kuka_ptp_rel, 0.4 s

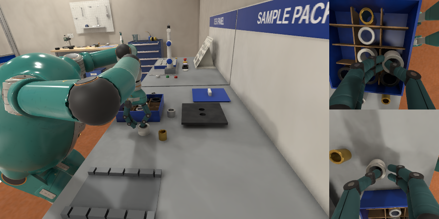R joints 108 72 -66 129 100 -91 -82, 393 -158 896, 0 0 -100, -96 27 0, 15, tips 0 -17 146, 12 16 147, -12 15 147. L joints 110 56 -61 129 -84 92 -97, 376 64 913, 5 -9 -99, -97 25 -7, 0, tips 0 9 144, 12 -6 146, -12 -8 146. Torso joints 380. Base. Camera 412 -782 1247, 13 89 -43, 98 -17 -5

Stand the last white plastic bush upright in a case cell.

R: PTP_REL {A1 -0.77, A2 -0.20, A3 -0.60, A4 0.16, A5 -1.14, A6 0.66, A7 0.07}
R: GRIP(14.9)
L: PTP_REL {A1 1.54, A2 -3.27, A3 -3.72, A4 5.77, A5 -8.68, A6 2.12, A7 8.22}
L: SET_index({index_x 0.0, index_y 0.5, index_z -0.9})
L: SET_middle({middle_x 0.0, middle_y 1.4, middle_z -0.7})
